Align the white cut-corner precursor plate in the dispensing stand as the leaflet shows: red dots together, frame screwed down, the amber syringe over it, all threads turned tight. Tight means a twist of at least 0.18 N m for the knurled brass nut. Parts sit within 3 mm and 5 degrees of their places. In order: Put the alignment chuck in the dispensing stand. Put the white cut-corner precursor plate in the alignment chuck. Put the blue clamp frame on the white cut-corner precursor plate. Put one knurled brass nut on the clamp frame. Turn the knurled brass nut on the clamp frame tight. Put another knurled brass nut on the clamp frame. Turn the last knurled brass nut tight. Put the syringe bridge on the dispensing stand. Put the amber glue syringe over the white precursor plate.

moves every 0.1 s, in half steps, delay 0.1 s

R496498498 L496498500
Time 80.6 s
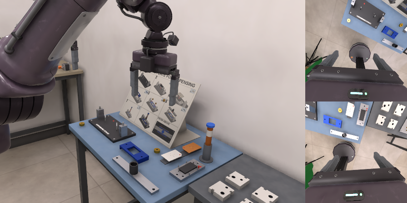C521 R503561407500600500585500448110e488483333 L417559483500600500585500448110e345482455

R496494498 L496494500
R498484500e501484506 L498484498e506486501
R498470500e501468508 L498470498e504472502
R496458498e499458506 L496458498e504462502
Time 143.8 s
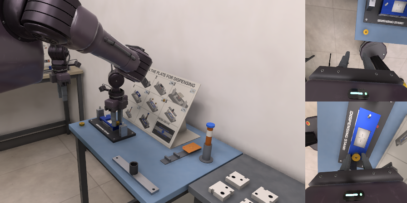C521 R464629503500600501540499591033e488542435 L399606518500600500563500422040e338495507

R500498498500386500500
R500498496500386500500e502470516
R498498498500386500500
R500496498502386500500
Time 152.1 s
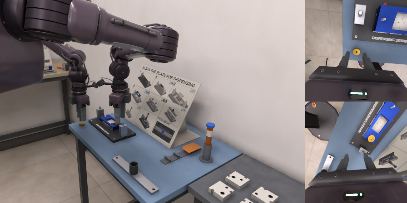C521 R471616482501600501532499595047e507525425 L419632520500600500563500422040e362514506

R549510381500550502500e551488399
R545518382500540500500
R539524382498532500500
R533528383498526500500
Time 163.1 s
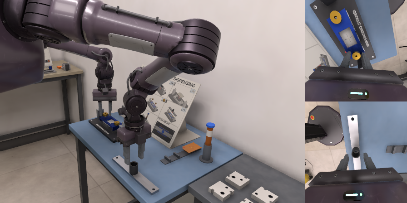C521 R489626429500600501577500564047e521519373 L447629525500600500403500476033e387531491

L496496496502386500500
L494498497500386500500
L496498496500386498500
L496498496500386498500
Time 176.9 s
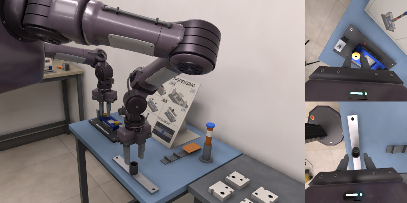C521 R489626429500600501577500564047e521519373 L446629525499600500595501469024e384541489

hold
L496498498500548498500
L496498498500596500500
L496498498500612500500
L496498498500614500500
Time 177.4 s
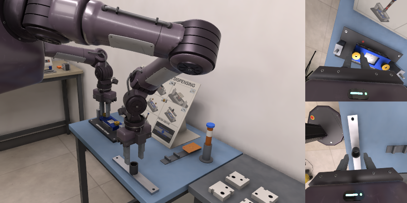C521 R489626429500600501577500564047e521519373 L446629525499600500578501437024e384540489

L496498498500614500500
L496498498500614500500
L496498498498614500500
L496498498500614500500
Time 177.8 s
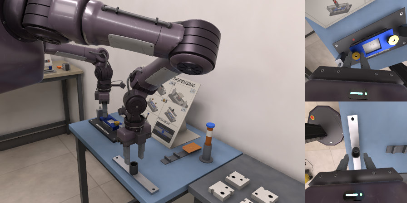C521 R489626429500600501577500564047e521519373 L446629525500600500503500400024e384537490

L496498498500614500500
L496498496500614500500
L496498496500614500500
L496498496500614500500
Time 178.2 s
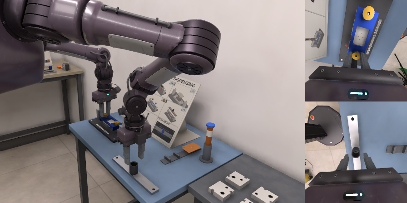C521 R489627429500600501577500564047e521519373 L446629525500600500425500434024e386535491

L496498496500614500500
L496498496500614502500
L494498495500614502500
L494498495500614500500
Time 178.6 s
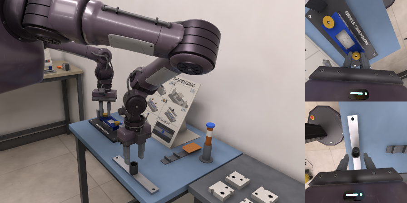C521 R489626429500600501577500564047e521519373 L447629525500600500401500515024e387532491

L494498495500614500500
L494496495500614500500
L494496495500614500500
L494498495500614500500e518478498
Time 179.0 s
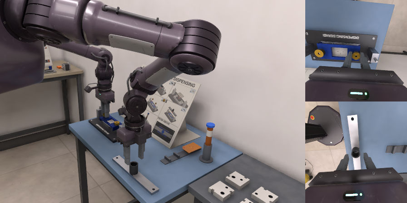C521 R489627429500600501577500564047e521519373 L447629525500600500448500585024e387528493

L494498497500614502500
L494498497500614502500
L494498497500614500500
L494496497500606500510
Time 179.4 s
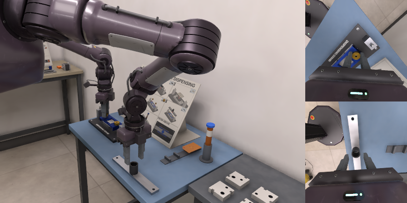C521 R489627428500600501577500564047e521519373 L447629525500600500532500595024e389523493

L494496497500566500509
hold
L494496497500502502500
hold
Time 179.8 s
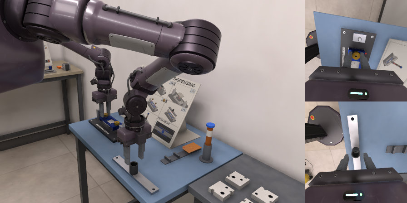C521 R489627429500600501577500564047e521519373 L447629525500600500575500567024e389520494

hold
L498500500500492498500
L498500500500452498500
L496498500500408500500
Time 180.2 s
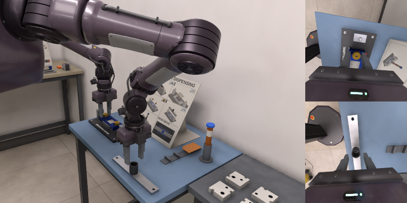C521 R489626429500600501577500564047e521519373 L447629525500600500573500568033e390520493

L494498497500388500500
L494498497502386500500
L494498497502386500500
L494498495500386500500
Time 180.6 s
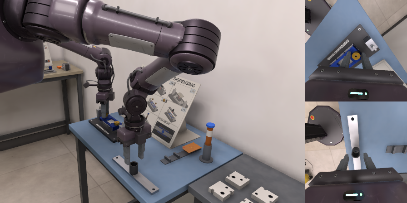C521 R489626429500600501577500564047e521519373 L447629525500600500504500600033e389525493

L496498498500386500500
L496498498500386500500
L494498495500388500500
L494498497502388500500
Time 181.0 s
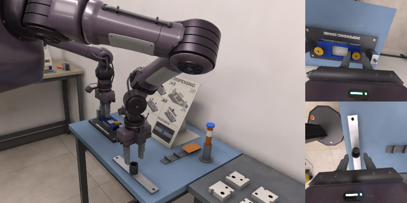C521 R489626429500600501577500564047e521519373 L447629525499600500426500567033e388529491

L494498497502386500500
L496498498500386500500
L496498498500386500500
L496496496502386500500
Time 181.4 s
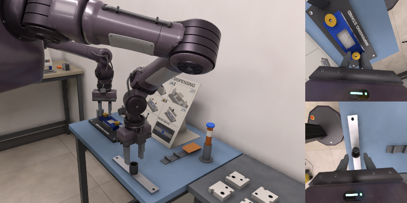C521 R489626429500600501577500564047e521519373 L446629525499600500401499486033e388532490

L494498495502386500500
L494498495500386498500
L494498495500386498500
L494496497500388500500
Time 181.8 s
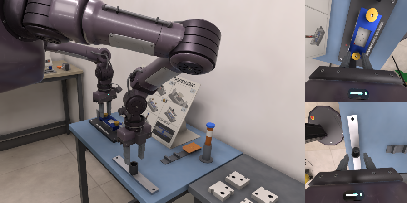C521 R489627429500600501577500564047e521519373 L447629525500600500447500415033e386535490

L496498498500388500500
L496498498502386500500
L496498498500386500500
L494498497500386500500
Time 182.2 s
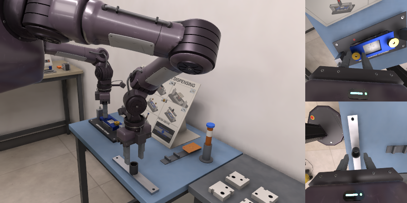C521 R489626429500600501577500564047e521519373 L447629525500600500520500402033e385538489

L496498498500386500500
L496498498500394500467
L496496496502436498500
L496498496502478498500
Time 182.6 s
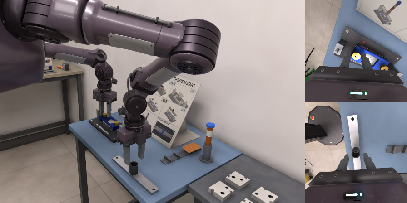C521 R489626429500600501577500564047e521519373 L446629525499600500592501460033e384541488

L494498497500496500500
hold
hold
hold
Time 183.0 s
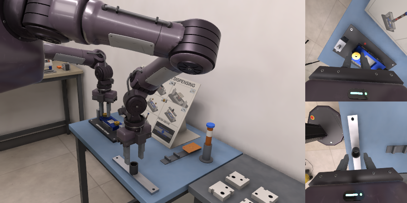C521 R489627429500600501577500564047e521519373 L446629525500600500595500469024e383542488

hold
L496496498500548500500
L496496498500596500500
L496496498500610500500
L496496498500610500500
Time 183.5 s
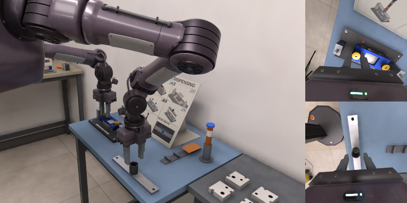C521 R489626429500600501577500564047e521519373 L446629525500600500578500438024e383541489

L496496498500610500500
L496496498500610500500
L496496498500610500500
L496496498500610500500
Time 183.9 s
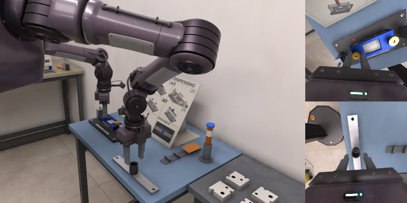C521 R489626429500600501577500564047e521519373 L446629525500600500506500400024e384538490

L496496496500610502500
L496496496500612502500
L496496496500612500500
L496496496498610500500
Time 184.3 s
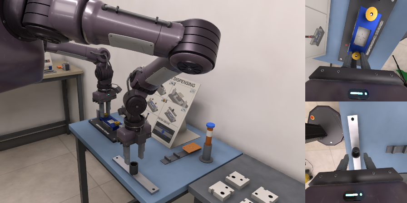C521 R489626429500600501577500564047e521519373 L446629525499600500429500430024e386535490

L496496496498610500500e518480500
L496496496500610500500
L496496496500612500500
L494496495500610500500
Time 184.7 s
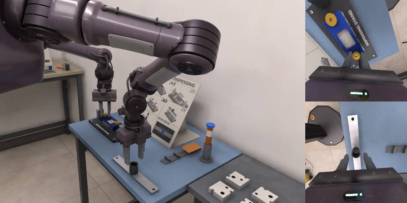C521 R489627429500600501577500564047e521519373 L447629525500600500400500507024e387532491

L494496495500610500500
L494496495500610500500
L494496495500612502500
L494496495500612502500
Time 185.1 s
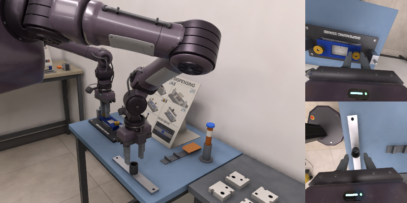C521 R489626429500600501577500564047e521519373 L447629525500600500439500579024e387529493

L494496495500610500500
L494496497500610500500
L494496497500610500500
L496496498500604500500
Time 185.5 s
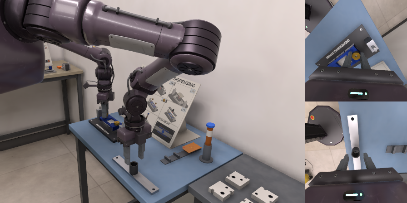C521 R489627429500600501577500564047e521519373 L447629525500600500508500600024e388524493

L496496498500564500500
L496496496500524500500
hold
hold
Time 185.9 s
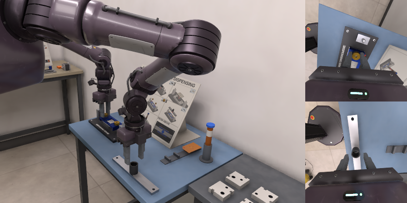C521 R489627429500600501577500564047e521519373 L446629525500600500563500578024e389521493

L496496496500516500500
L496496496500528500500
L496496496500522500500
hold
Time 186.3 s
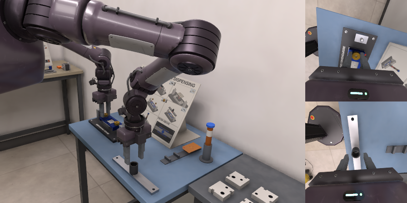C521 R489626429500600501577500564047e521519373 L447629525500600500570500572024e389521493

hold
R496516500
R496534500498498500500
R496544498
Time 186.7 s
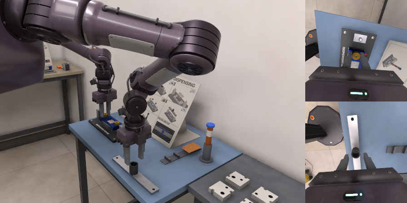C521 R489628429500600501577500564047e521520373 L447629525500600500572500569024e389520493

R496546498
R496542498
R498534498
R498518500
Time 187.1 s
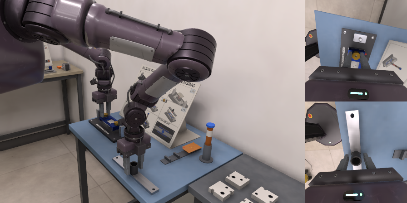C521 R488638429500600499576501565047e521524377 L447629525500600500572500569024e389520493

hold
hold
R498496498500500500460 L494496497500502500511
R498498498500500500460
R498498500500500500460
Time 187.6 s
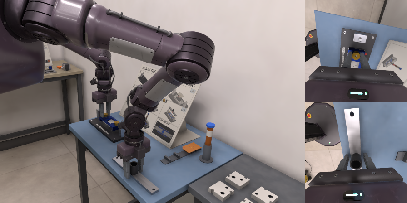C521 R488641429500600499576501565047e521525378 L447629525500600500573500569024e390520493

hold
R498498500500500498460
L496500500
R498498500500500500500
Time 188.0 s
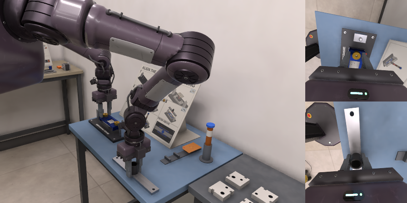C521 R488641429500600499576501565032e521525378 L446629525499600500573500568035e389520493

hold
hold
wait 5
L496498500
hold
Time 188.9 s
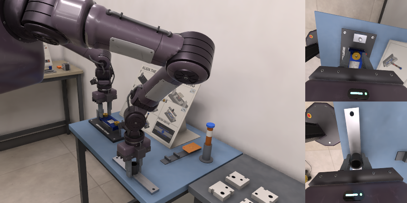C521 R489641429500600499576501565032e521525378 L446629525499600500573500568035e390520493

hold
R495488506 L496484498
R492476519 L494468499498500498500
R484464551 L482452518498496498500
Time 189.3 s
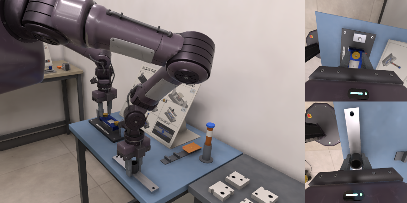C521 R488639430500600500576500565032e521525378 L447627525500600500573500568035e389520494

R477454578500498500500 L463444542500490500500
R473448600500496500500e493502586 L441450564500484500500
R470448609e487500597 L421462574498480500500
R466448611e479502598 L409474575500480500500
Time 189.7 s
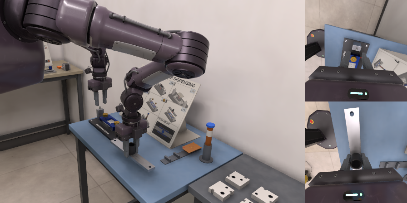C521 R484630448500600500575500566032e520526390 L438617536500600500567500575035e382512499

R462446607500502498500e471500599 L406484572500478500500
R457448602502506498500e465494599 L409498562500478500500
R452452603502510500500e456478606 L416510553500482500500
R448462605500510500500e446476605 L438514535500488500500
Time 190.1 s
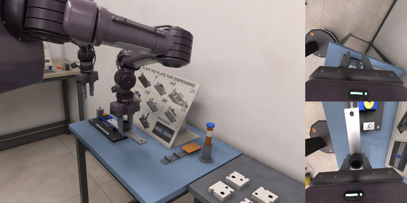C521 R477620469500600500577500564032e515525412 L420615550500600500555500583035e370510504

R446470607e432472607 L460512520500492500500
R444480607e421476600 L479508508
R444484607e410488591
R445496599502498500500e401504580
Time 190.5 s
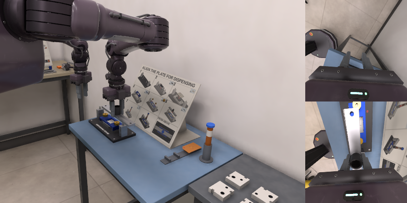C521 R464614497500600499579500561032e501519434 L411618557500600499549500587035e367512505

R452506589504496500500e398508569
R467516559
R485520529
R499518506
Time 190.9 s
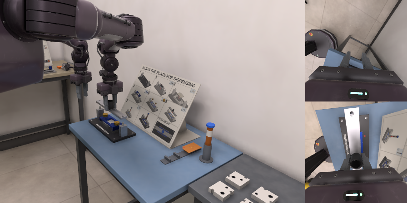C521 R455616514500600500578500562032e481520448 L411618557500600499550500587035e367512505

R502512496
R503504494500500500500
R500500496
hold
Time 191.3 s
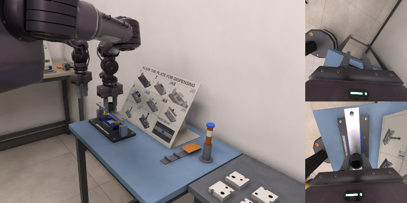C521 R455619514500600500578500562032e479522449 L411618557500600499550500587035e367512505

hold
hold
hold
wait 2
R501496494 L499498492
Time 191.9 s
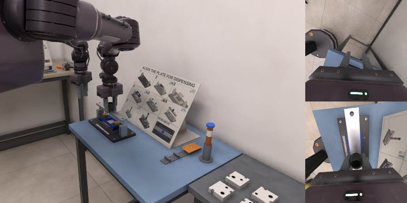C521 R455619515500600500578500562032e478522449 L411618557500600499550500587035e367512505

R503496492 L501496490
hold
hold
L498498496
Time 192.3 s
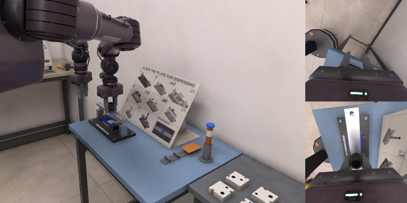C521 R455619514500600500578500562032e479522449 L411617556500600499550500587035e366512505

hold
R500498496
R500502496
R499508494498500500500
R499510494
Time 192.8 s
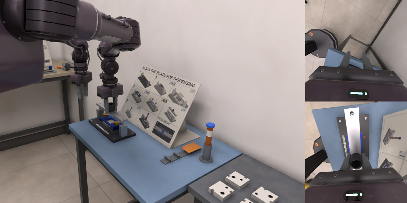C521 R455620514500600500578500562032e479522449 L411618556500600499550500587035e366512505

R498512496
R500518496
R501520494
R500512496
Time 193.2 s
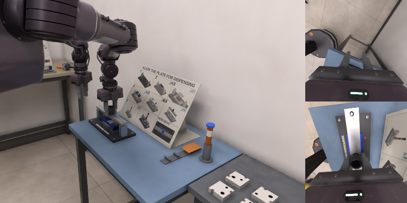C521 R455624514500600499578500562032e476524450 L411618556500600499550500587035e366512505

R500502496
hold
hold
R501502494500500500511
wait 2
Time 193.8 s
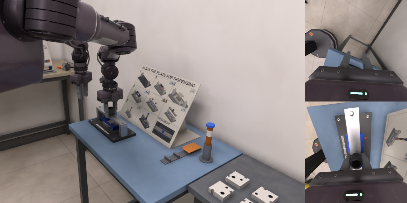C521 R455625514500600499578500562032e476525450 L411618556500600499550500587035e367512505

hold
hold
R500498496
R500492496
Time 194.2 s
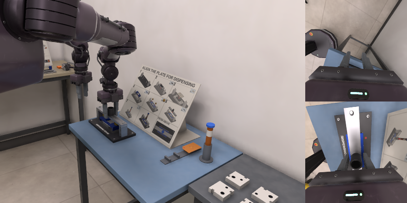C521 R455625514500600499578500562043e475526450 L411618556500600499550500587035e367512505

R500478496
R503460494
R507438493500498500500e520464498
R520422484500496500504e535440496
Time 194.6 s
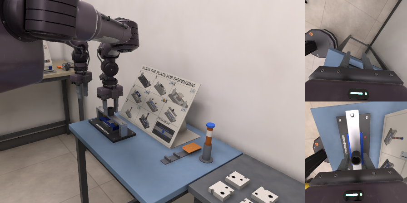C521 R455619514500600499578500562043e478523449 L411618556500600499550500587035e366512505

R544424467500492500500e554428484
R570436449500488500500e570430465
R589456439500484502500e576446450
R602470435500486502500e573464440
